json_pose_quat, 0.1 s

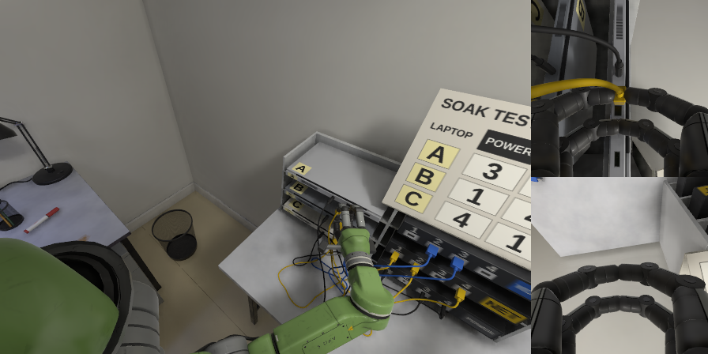R 456 -562 1136, 43 -20 -88, 43 90 0, 0, tips 18 -6 130, 18 5 131, -18 5 130, -18 -5 131. L 600 12 1026, 92 38 1, -1 0 100, 7, tips 18 11 131, 18 -12 130, -18 -6 130, -18 5 130. Base. Head 25 41. Camera 109 33 1536, 68 32 -66, 42 -91 0
{"right": {"position": [0.456, -0.562, 1.136], "rotation": [0.237, 0.213, 0.947, -0.053], "gripper": 0.000, "thumb": [0.018, -0.006, 0.130], "index": [0.018, 0.005, 0.131], "middle": [-0.018, 0.005, 0.130], "ring": [-0.018, -0.005, 0.131]}, "left": {"position": [0.600, 0.012, 1.026], "rotation": [0.397, 0.389, 0.585, 0.591], "gripper": 0.007, "thumb": [0.018, 0.011, 0.131], "index": [0.018, -0.012, 0.130], "middle": [-0.018, -0.006, 0.130], "ring": [-0.018, 0.005, 0.130]}, "base": [0.000, 0.000, 0.000], "head": [0.434, 0.721]}

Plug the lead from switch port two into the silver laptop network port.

{"right": {"position": [0.457, -0.562, 1.136], "thumb": [0.018, 0.009, 0.119], "index": [0.018, -0.018, 0.112], "middle": [-0.018, -0.018, 0.112], "ring": [-0.018, 0.019, 0.112]}, "left": {"position": [0.600, 0.008, 1.026], "rotation": [0.395, 0.388, 0.586, 0.592], "gripper": 0.000, "thumb": [0.018, 0.004, 0.127], "index": [0.020, 0.000, 0.123], "middle": [-0.018, 0.004, 0.124], "ring": [-0.018, -0.005, 0.124]}, "head": [0.433, 0.722]}
